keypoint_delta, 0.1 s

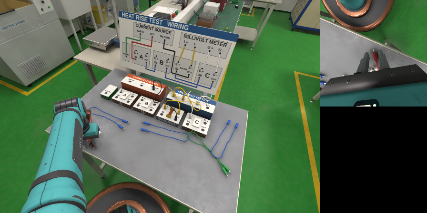R -300 644 316, 2 100 -8, -98 0 -20, 26. Camera 1484, 1 76 65, 100 -2 0

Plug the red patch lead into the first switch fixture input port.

R485496572515483430515484430
